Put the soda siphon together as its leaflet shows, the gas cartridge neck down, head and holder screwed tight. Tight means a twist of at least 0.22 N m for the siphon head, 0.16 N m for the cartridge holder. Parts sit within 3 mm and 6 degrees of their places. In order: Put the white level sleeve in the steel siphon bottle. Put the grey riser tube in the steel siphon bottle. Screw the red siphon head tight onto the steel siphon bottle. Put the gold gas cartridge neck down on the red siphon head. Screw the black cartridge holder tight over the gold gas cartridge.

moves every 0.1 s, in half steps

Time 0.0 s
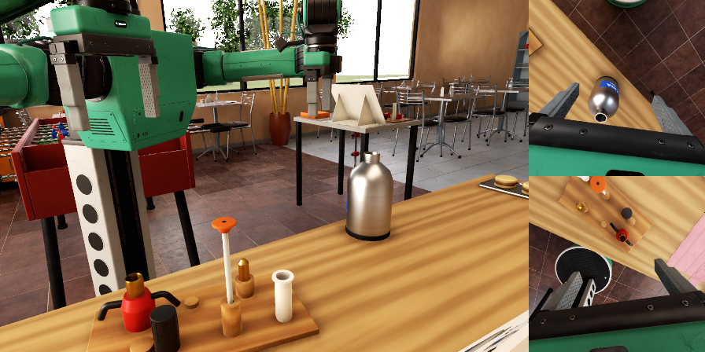C517 R451515363500600500460500408110e370500340 L530524449500600500541500591110e537494539

R500498503500500500460 L500498503
R508488503500500500460e514490497 L507508504496492510500e500500511
R524474502500500500460e528478495 L520522509491480523500e501506530
R552482499500500500476e552480493 L531532514486466537500e505534545
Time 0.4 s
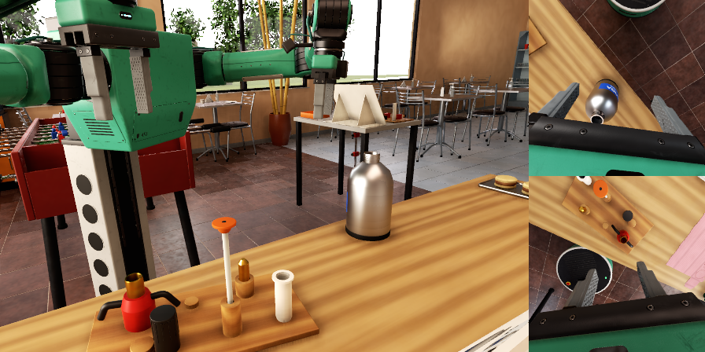C517 R455512363500600500460500408054e372498340 L532527450490599496532508594110e537494542

R581512499e574496492 L535536513480458548500e502560548
R595538497e578498496 L535538510478454552500e500568548
R598548497e579502498 L532534507477452554500
R593552495e578508502 L528528506477452554500
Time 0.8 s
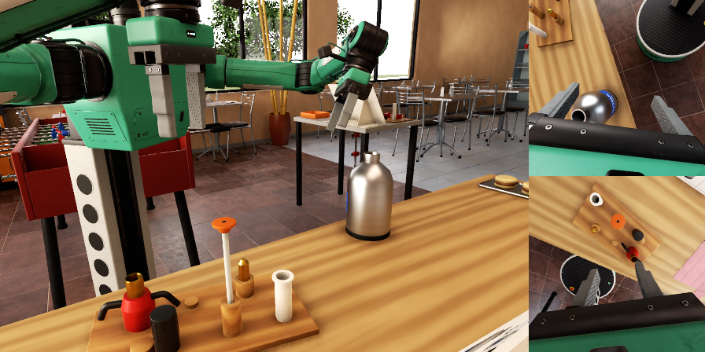C517 R474520361499600501460500408054e387497339 L540535451459587472492527596110e537507552

R592556497 L528524506477452554500e487584538
R589562497 L531524503478454552500e481584535
R585570498 L534526503478454552500
R575580496 L534526503478452555500
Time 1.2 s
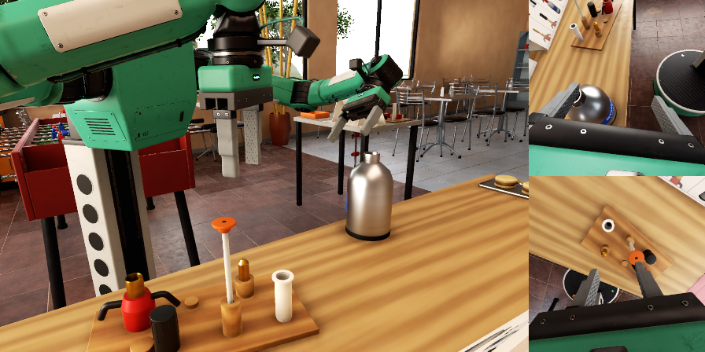C517 R493534360499600501460500408054e402501340 L547540451444561444450529582110e534523561

R565588498 L537526503478452555500
R548594498 L540528503477452554500
R534598497 L544530502478452552500
R518586499 L548538500478456549500
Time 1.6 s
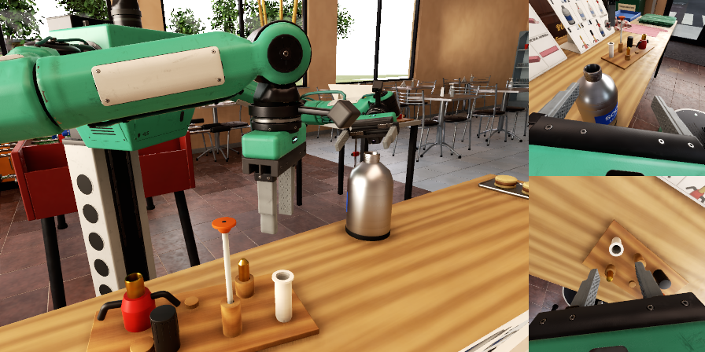C517 R502554359499600500461500408054e410508342 L556546451450529419418513555110e528538569

R507566501 L551548498481460544500
R501538501 L540552492487472530500
R499514501499500499500 L520544483494488514500
L506528483
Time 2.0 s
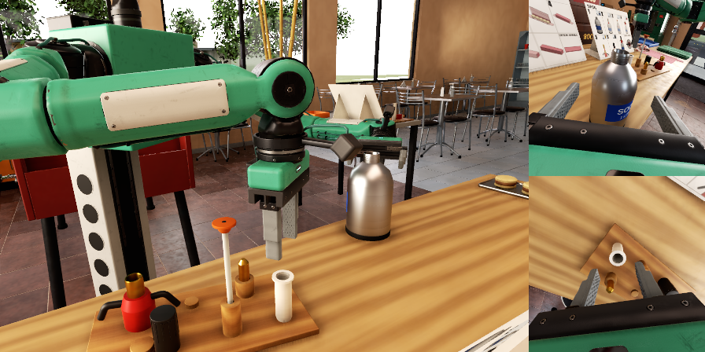C517 R503561359500600500461500408054e411511343 L564557449459514410409500541110e522549568

L499512490
hold
hold
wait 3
R497498503 L499496504
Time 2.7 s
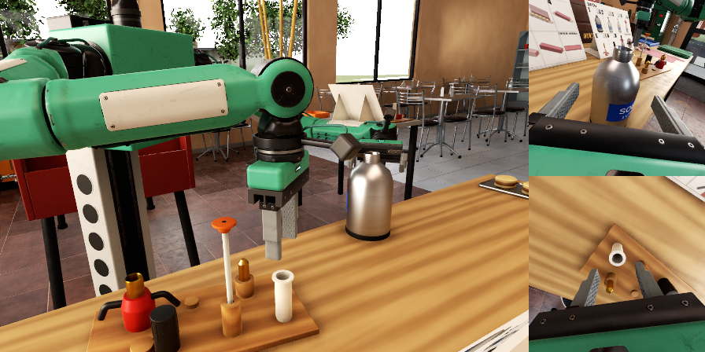C517 R503561359500600500460500408054e411511343 L564557448459514410409500541110e522549566

R497496503
R497496503 L497496503
hold
hold
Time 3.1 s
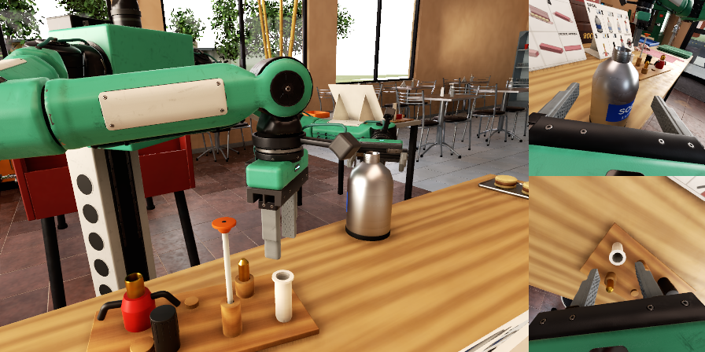C517 R503561359500600500460500408054e410511343 L563557448459514410409500541110e522549567

L492508486
L485520467500498500500
L476528453
L474530447
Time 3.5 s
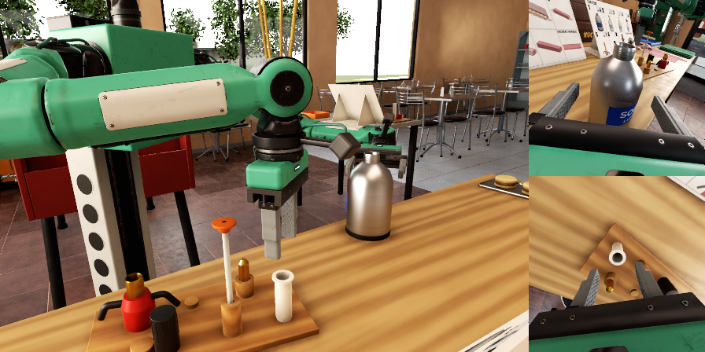C517 R503561359500600500460500408054e410511343 L562560444460514409409500540110e521551563

L474528445
L475522446
L478512455
L483506466
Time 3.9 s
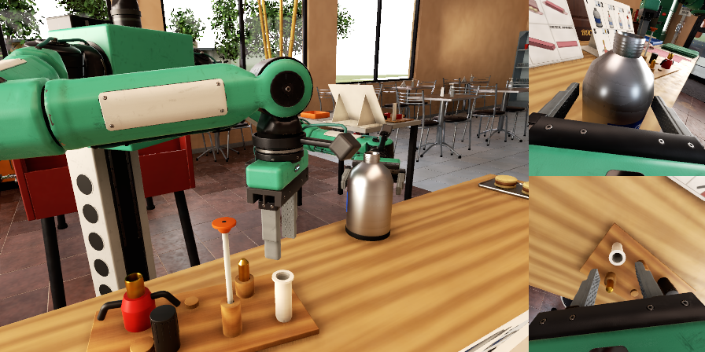C517 R503561359500600500460500408054e410511343 L556566431460514409409500541110e520554555

L490500482
hold
hold
hold
hold
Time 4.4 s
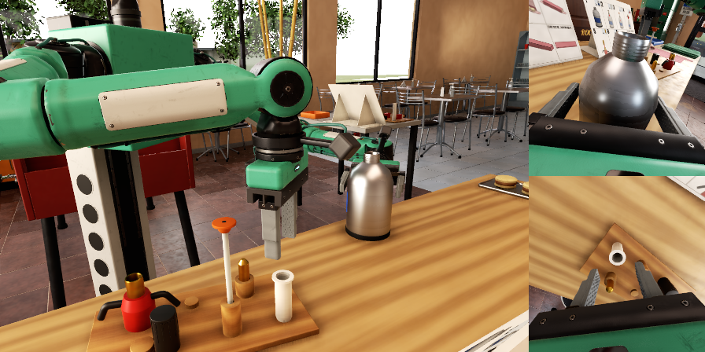C517 R503561359500600500460500408054e410511343 L555566428460514409408500540110e520554553

L497498503500500500460
L497498503500500500460
L499498501500500500460
L499498501499500499490
L499498501499500499490
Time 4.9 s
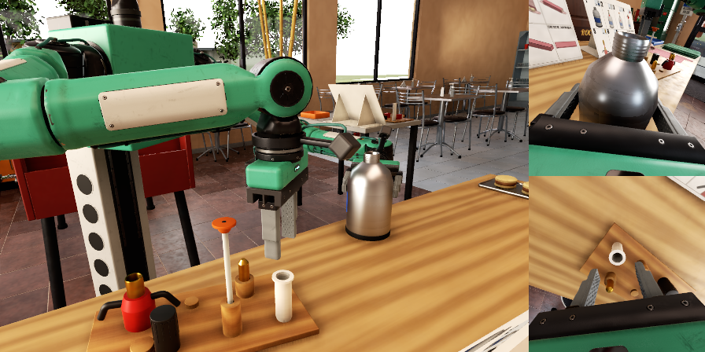C517 R503561359500600500460500408054e410511343 L555566428460514409408500540099e520554553

L499498501500500500490
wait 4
R499516501
R500534500
R500546500
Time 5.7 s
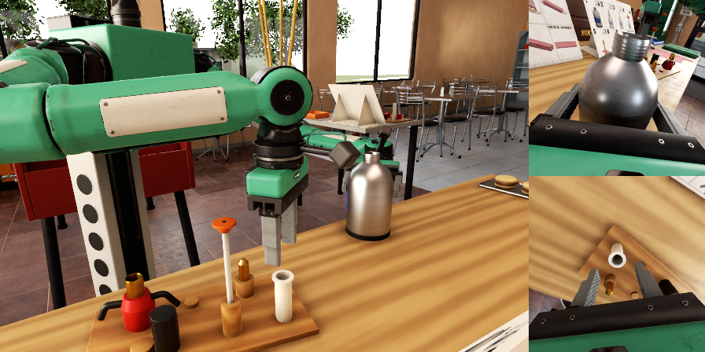C517 R503564359500600500460500408054e410513343 L555566428460514409408500540099e520554553

R500546500
R499542501
R499530501
R500516503
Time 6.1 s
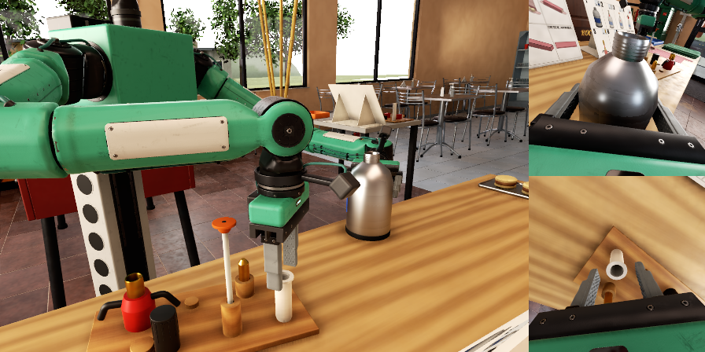C517 R503573359500600500460500408054e410516343 L555566428460514409408500540099e520554553

hold
R499498501
hold
R499498501500500500473
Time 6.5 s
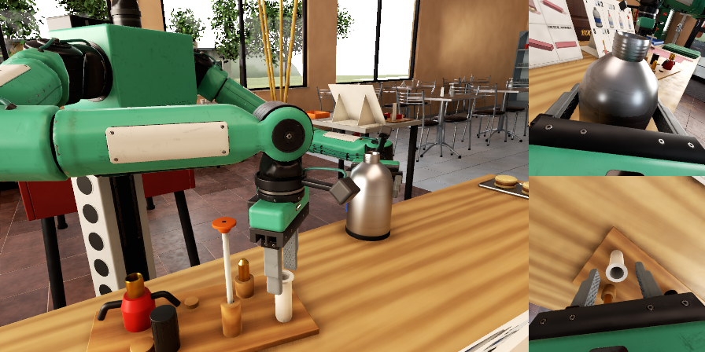C517 R503574359500600500460500408054e410516343 L555566428460514409408500540099e520554553

hold
hold
hold
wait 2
R499470501
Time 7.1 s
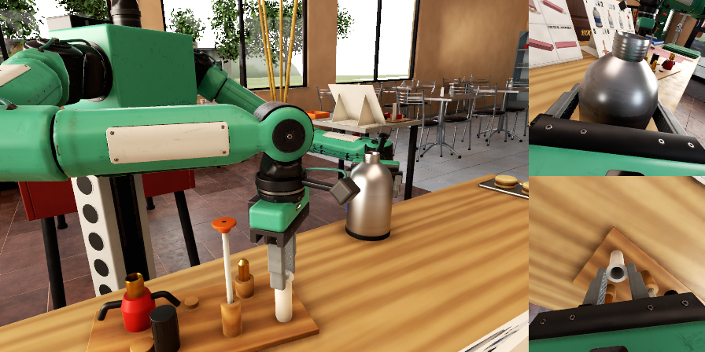C517 R503574359500600500460500408031e410516344 L555566428460514409408500540099e520554553

R500440506
R507414516500494500500
R518406530500488500500
R532410547500486500500
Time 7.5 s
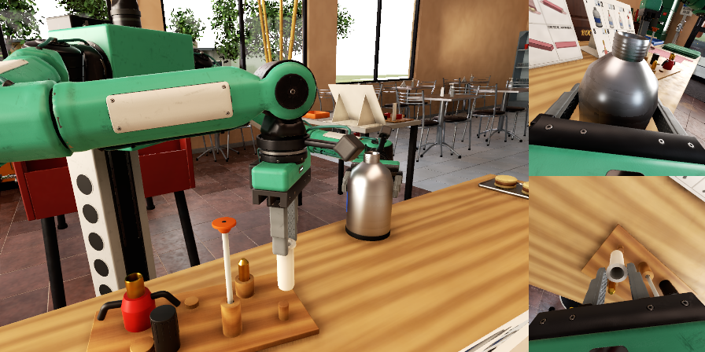C517 R505559362500600500464500407031e413511343 L555566428460514409408500540099e520554553

R542420563500484500500
R552432575500482500500
R554444581500482500500
R557452584500480500500
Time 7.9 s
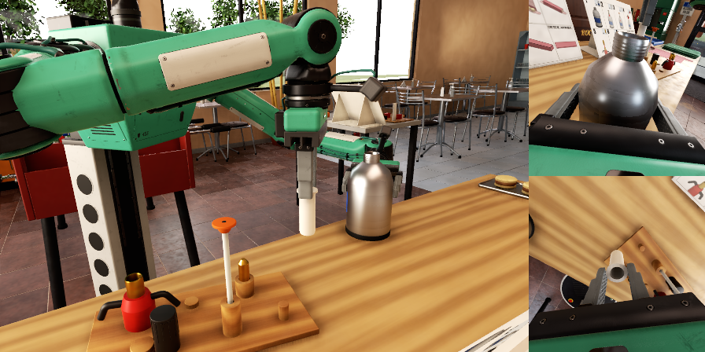C517 R515545376500600500476500403031e427507348 L555566428460514409408500540099e520554553

R557456584500480500500
R560456587500478500500e582464546
R559458588500478500500e579450549
R559456585500478497500e577456553
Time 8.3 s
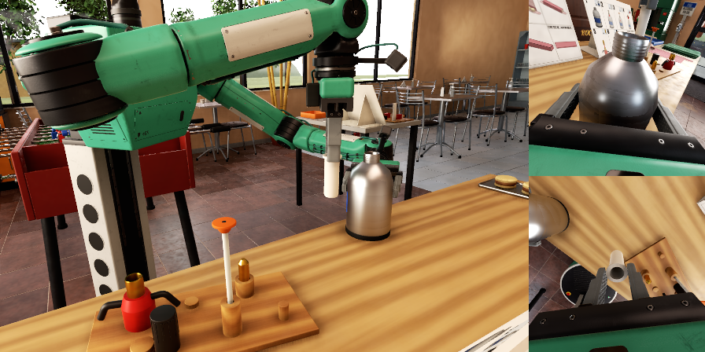C517 R528536393500600500491500400031e444499356 L555566428460514409408500540099e520554553

R559456585500480497500e577470561
R559456585500480500500e576474569
R556458585500480500500e570468571
R557458587500480500500e567450577 Le501496496
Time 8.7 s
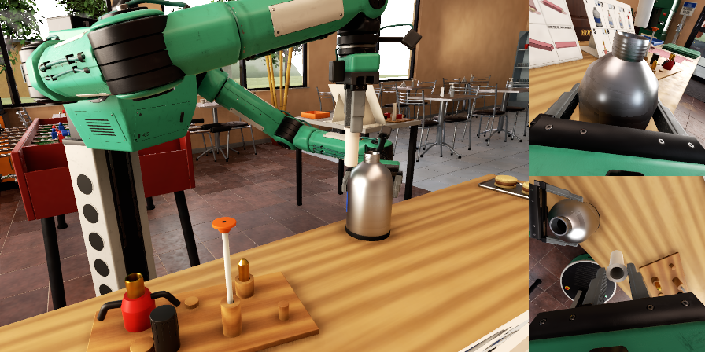C517 R541527411499600500506500400031e459493369 L555566428460514409408500540099e520555553

R557458584500484497500e560448578
R557460581500486497500e561462585
R553470577501488499500
R539492557500492500500
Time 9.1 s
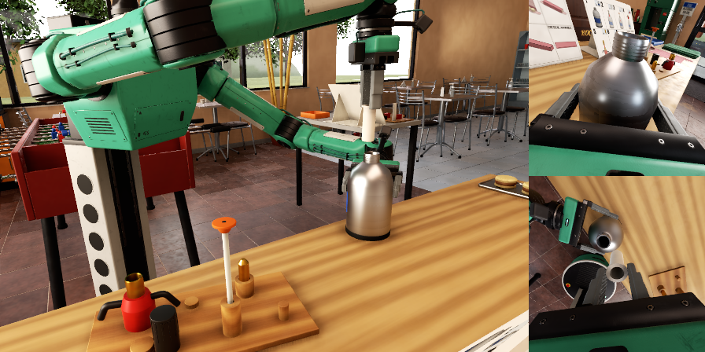C517 R553520427500600500517500401031e471484386 L555566428460514409408500540099e520554553

R521512536499494499500
R507516513
hold
hold
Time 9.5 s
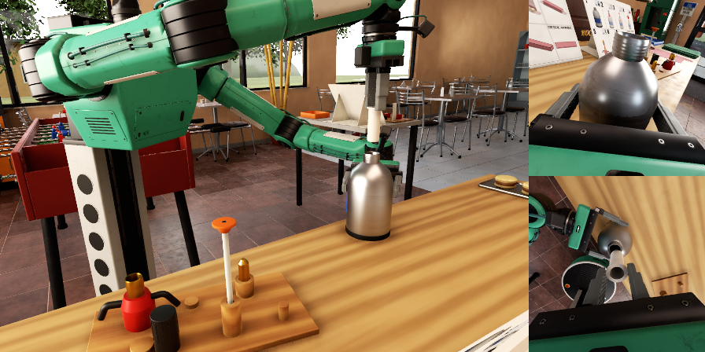C517 R556522432500600500520500402031e474485391 L555566428460514409408500540099e520554553

hold
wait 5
R496512504
R496528507
R499540507
